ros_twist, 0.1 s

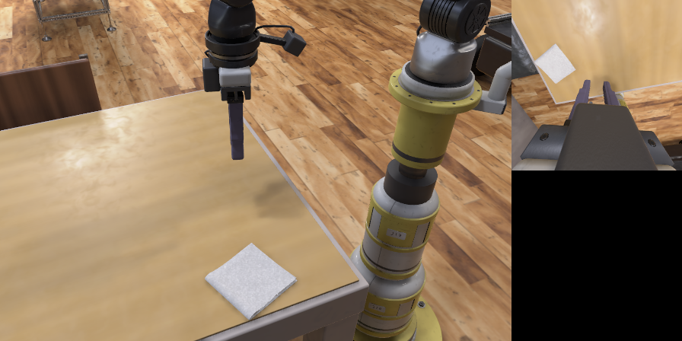R 386 -257 916, 0 0 -100, -89 -47 0, 25. Camera 891 -15 1312, -72 -30 -62, -38 92 -1

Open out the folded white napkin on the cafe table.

twist: {linear: {x: 0.150, y: 0.124, z: -0.108}, angular: {x: -0.01, y: -0.01, z: -1.54}}
gripper: {position: 0.024}
